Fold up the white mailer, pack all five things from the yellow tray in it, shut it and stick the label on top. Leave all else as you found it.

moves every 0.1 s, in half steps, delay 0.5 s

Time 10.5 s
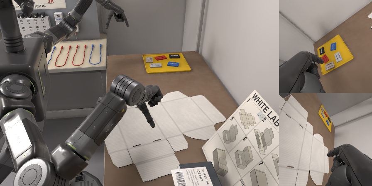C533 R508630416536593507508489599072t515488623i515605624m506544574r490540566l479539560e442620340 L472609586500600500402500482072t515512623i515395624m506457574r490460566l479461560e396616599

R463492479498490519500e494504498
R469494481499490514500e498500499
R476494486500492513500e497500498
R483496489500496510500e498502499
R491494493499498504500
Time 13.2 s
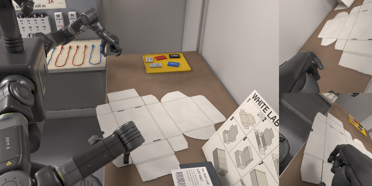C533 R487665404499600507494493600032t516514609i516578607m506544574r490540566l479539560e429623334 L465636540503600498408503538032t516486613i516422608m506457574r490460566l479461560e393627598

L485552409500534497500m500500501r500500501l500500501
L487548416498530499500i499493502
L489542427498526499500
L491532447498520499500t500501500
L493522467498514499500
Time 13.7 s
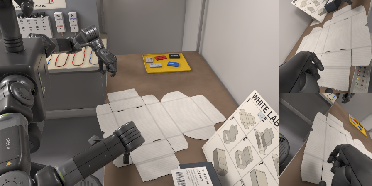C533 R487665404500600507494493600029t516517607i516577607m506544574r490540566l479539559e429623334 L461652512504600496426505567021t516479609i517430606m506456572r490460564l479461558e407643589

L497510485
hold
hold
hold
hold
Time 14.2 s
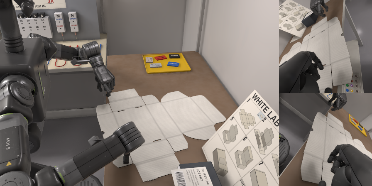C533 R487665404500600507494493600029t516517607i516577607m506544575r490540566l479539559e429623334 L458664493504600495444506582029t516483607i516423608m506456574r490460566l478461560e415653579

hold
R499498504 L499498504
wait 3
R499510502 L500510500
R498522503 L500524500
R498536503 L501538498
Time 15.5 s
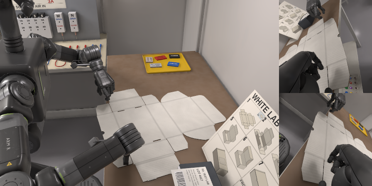C533 R487668404500600507494493600029t516517607i516577607m506544575r490540566l479539559e429625334 L458668492504600494445507583029t516483607i516423608m506456574r490460566l478461560e412655579

R497508508 L501508496
R497502510 L503502492
R496498512 L503498490
R496496512 L502496491
R497490510 L501492496
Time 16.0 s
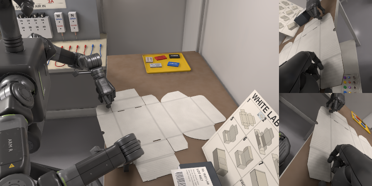C533 R486677405499600507495493600029t516517607i516577607m506544575r490540566l479539559e428627334 L458677491504600494445507583029t516483607i516423608m506456574r490460566l478461560e409658578

R499486507 L500490500500502500500
R498486509 L502490507
R496494512502502501500 L506494515498502499500
R493498522502506501500 L510498529498504499500
R492498532500508500500 L512500540500508500500
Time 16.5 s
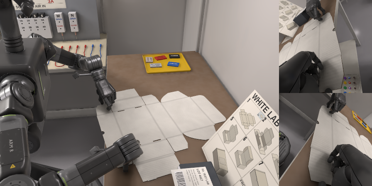C533 R486678406500600507495493600030t516516607i516577607m506544575r490540566l479539559e429627335 L459677489504600494445507583030t516484607i516423608m506456574r490460566l478461560e411659576

R489498543498510499500 L517498549500510500500
R489498550500512500500 L521498557500512500500
R486498553500514500500e512506507 L524498563500512500500
R487498556500514500500e515510510 L526500564500514500500
R487496556500512500500 L526498564500514500500
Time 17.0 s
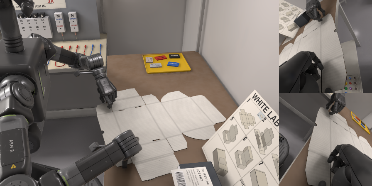C533 R485676409499600508497492600029t516517607i516577607m506544575r490540566l479539559e429628335 L460676491504600494447507585029t516483607i516423608m506456574r490460566l478461560e410657578

R486498553500512500500 L524500560500512500500
R488498547501510498500 L520500552500510500500
R492498539501508498500 L518498542500508500500
R495498526500506500500 L513498528500506500500
R495498516500504500500 L508498516500504500500
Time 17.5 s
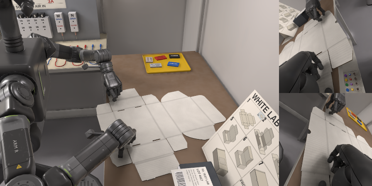C533 R482676423500600507509493599029t516517607i516577607m506544575r490540566l479539559e433632338 L467676508503600494458507590029t516483607i516423608m506456574r490460566l478461560e404649587

L504498508
L500498503
hold
hold
hold
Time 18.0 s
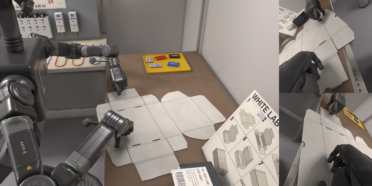C533 R480676433501600507516493598029t516517607i516577607m506544575r490540566l479539559e436636341 L471676518503600493465507593029t516483607i516423608m506456574r490460566l478461560e403646588

hold
R500500500 L498500499
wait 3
R499492492500486500500 L500490497500484500500
R498484483500472500500 L496482492500470500500
R501480470500470500500 L489482481500470500500
R505484458500476500500 L482484465500478500500
R514492434500486500500 L467490438500488500500
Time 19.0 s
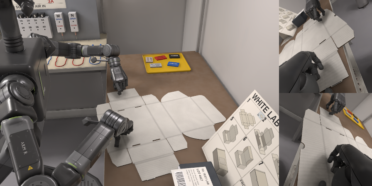C533 R479676434501600507517493598029t516517607i516577607m506544575r490540566l479539559e437636341 L472676519503600493466507594029t516483607i516423608m506456574r490460566l478461560e403646588

R521496412 L456496417
R526498403 L450500409
R523504413 L453502414
R516516441 L467516438
R509528469 L482528465
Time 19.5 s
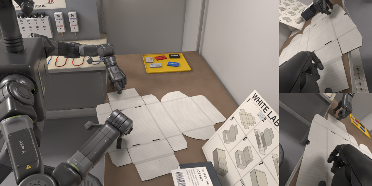C533 R480673426500600507496493600029t516517607i516577607m506544575r490540566l479539559e435632339 L469673514504600494447507585029t516483607i516423608m506456574r490460566l478461560e402647588

R503528492 L493528487
R500522503 L498516496500500500500
L500508500
hold
hold
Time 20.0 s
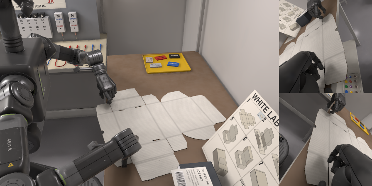C533 R485675406500600508496492600029t516517607i516577607m506544575r490540566l479539559e428625334 L458675493504600494446507584029t516483607i516423608m506456574r490460566l478461560e408655580

R500504503t500499500
hold
hold
Rt499499500 L502498504
hold
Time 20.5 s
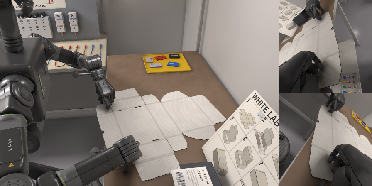C533 R486678405500600507496493600028t516517606i516577607m506544575r490540566l479539559e428626334 L458678492504600494446507584029t516483607i516423607m506456574r490460566l478461560e408657580

Rt499498501
L502500501
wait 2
R499504504 L504500495497500500500
R497502510 L506500492494500498500
R496502515 L506498489
R496500518 L506498489
R497494510 L503492492502500501500
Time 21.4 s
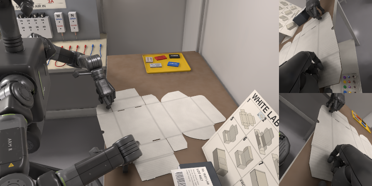C533 R486678405500600507496493600029t516516607i516577607m506544575r490540566l479539559e428626334 L458678492504600494446507584029t516483607i516423608m506456574r490460566l478461560e408657580

R497490508t501501499 L502488497504500501500
R498490506t501503498 L501490498504498501500
L501494498502498501500t500498499
R498496506t501504498
Lt501497499
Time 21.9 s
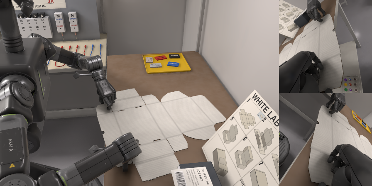C533 R485678407500600507495493600032t515514608i516577607m506544575r490540566l479539559e428627335 L459678490505600493447509584031t516485607i516423608m506456574r490460566l478461560e409658578

Lt501497498
R497498513500502500500t502504498 L502498504498502499500t501496498
R495498519500504500500 L506498512
R492496529500506500500 L510498523499504502500t501496498
R489496540502508501500t501504497 L517498534499508502500
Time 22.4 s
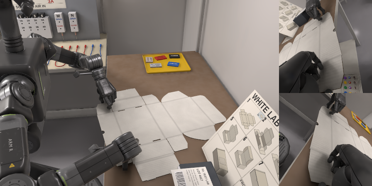C533 R485677407500600507495493600031t515515608i516577607m506544575r490540566l479539559e428626334 L459677490504600495446506584031t515485608i516423608m506456574r490460566l478461560e411657578

R487496548502510501500 L522498543498510499500t502496497
R487498556502512501500 L526498551498512499500
R486496563500514500500t501504497 L529498556500514500500
R486496566500514500500 L531498558499514502500
R488496564503514500500 L529498554497512500500t501496497
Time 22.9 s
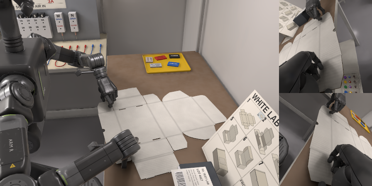C533 R484677411500600507499493600030t516516607i516577607m506544575r490540566l479539559e429627335 L461677495503600495449506586030t515485608i516423608m506456574r490460566l478461560e409654581

R487498561503514500500 L527498552498512499500
R487496556503512500500 L524498544500510500500
R489496550502510501500 L520498533500510500500
R493496538502508501500t500504497e517512514 L514498521
R493496528501506498500 L510498510497504500500
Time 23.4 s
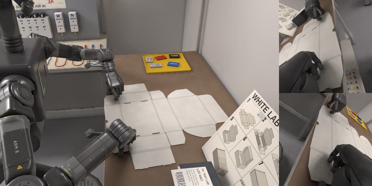C533 R482677424501600506510494599029t516516607i516577607m506544575r490540566l479539559e433632338 L469677510503600494460507591029t516484607i516423608m506456574r490460566l478461560e405648587

R495496519501504498500 L504498501
Rt501503497 L499496494500500500500t501498498
hold
hold
R496486512 L497488490
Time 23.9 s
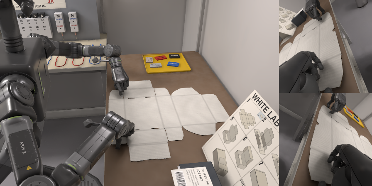C533 R480677433501600506518494598029t516517607i516577607m506544575r490540566l479539559e436636341 L474677520502600494467507594029t516483607i516423608m506456574r490460566l478461560e404646588

R496474512 L499476489
R495464516t502503497 L500468484
R497462520 L501464480
R495460529t502502498 L500460472
R496458538 L500460464
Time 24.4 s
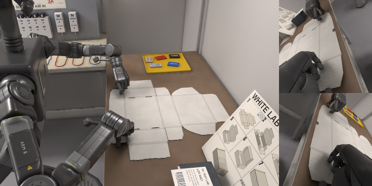C533 R480677433501600506518494598029t515517607i516577607m506544575r490540566l479539559e436636341 L474676521502600494467506594029t516483607i516423608m506456574r490460566l478461560e404645588

R496464548502504501500t502501498 L502466456499496502500t501498498
R496472553502510501500 L504474450499492502500
R497486559502518501500t501499499 L506486444497484500500
R498500560500524500500 L510500442498474499500t501501499
R500514558500530500500t501496500 L510516442500470500500
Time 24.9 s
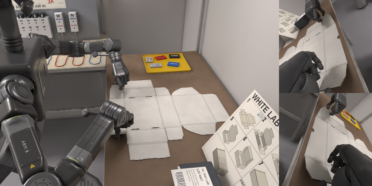C533 R480667436502600506518494598027t516518606i516577607m506544575r490540566l479539559e440635343 L474667517503600494467506594029t516483606i516423608m506456574r490460566l478461560e408643588

R503528554502534501500t501495501 L511528447499468502500t501504501
R504540547500534503500t501493501 L512540456499466502500t501507501
R505532539501534498500t500494500 L511532463498466499500t500505501
R501528531501532498500t500496500 L505530471498468499500t500504500
R498534522501530498500 L502534478498472499500t499503500
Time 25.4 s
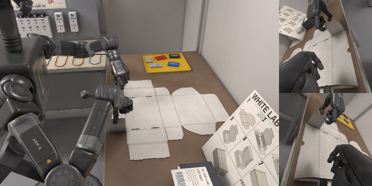C533 R479660450503600506532493595024t516522604i516577607m506544575r490540566l479539559e451639352 L475660504504600494454507588024t516478604i516423608m506456574r490460566l478461560e417643583

R500534513501522498500t500498499 L501534486500478497500
R502530507501516498500t499498499 L501530493501484498500
R502526504 L501526496500490500500
R499520502498504499500t499499499 L501520498
hold
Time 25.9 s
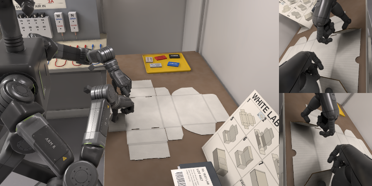C533 R481670460503600505561494579030t517515607i516577607m506544575r490540566l479539559e455650365 L478670494504600495428507569030t517484607i516423608m506456574r490460566l478461560e421652575

R499498502500500500500 L498500499t500500499
R499484502500496500500t500500499 L497486500500504500500
R498470499500490500500t500500499 L498470503500510500500
R496454489500480500500 L497452510500520500500
R495444481500472500500 L494444518500528500500
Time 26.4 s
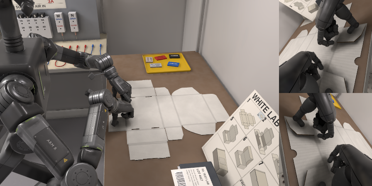C533 R481676461505600505567493574031t516515607i516577607m506544575r490540566l479539559e453654367 L479676493505600495423507563030t516485607i516423608m506456574r490460566l478461560e420655574

R496448469500468500500t500500499 L490448528500532500500t500500499
R495458461500468500500 L490458538500532500500t500499500
R496470463502470501500t500501500 L490470538500530500500
R496478469502474501500 L491478531498526499500
R497484472500476500500 L492484527500524500500
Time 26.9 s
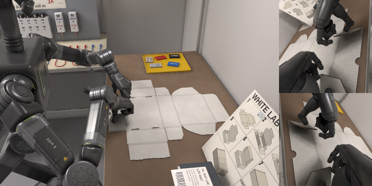C533 R481669460504600505559494581030t516516607i516577607m506544575r490540566l479539559e455651366 L478669494505600495430507571030t516484607i516423608m506456574r490460566l478461560e421652575

R497484475500476500500t500499500 L493482525500524500500
R495472481500478500500 L494472518499524502500
R498460483500478500500 L496460515499522502500
R514468476500486500500 L510468526
R534484460 L526484544502504501500
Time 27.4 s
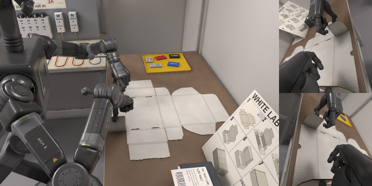C533 R480660451503600506533493594029t516517607i516577607m506544575r490540566l479539559e452640354 L476660503504600494454507588029t516483607i516423608m506456574r490460566l478461560e419643582

R551494446 L542494563
R559496435 L549496574
R563500430 L552500579
R563506427 L552506582
R561516426 L549516583
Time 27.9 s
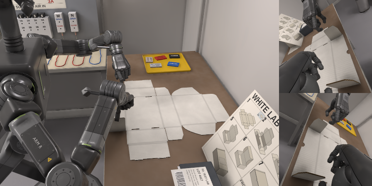C533 R481653445502600507518493598030t516516607i516577607m506544575r490540566l479539559e452636352 L477653509502600493467507594029t516483607i516423608m506456574r490460566l478461560e420640583

R557528428 L544528580
R552544431e487498490 L539544577501500498500
R542558441 L532558566
R528570458 L521570547
R515574474 L512572527
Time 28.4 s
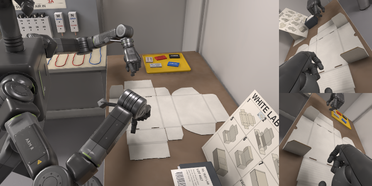C533 R499655425501600507519493598030t516516607i516577607m506544575r490540566l479539559e446633346 L492655531502600493467507594029t516483607i516423608m506456574r490460566l478461560e420637585

R506560489 L504560511
R500546497 L500546503
R498530503 L498532499e494506501
R498520503 L497520498
R498508503 L497508500
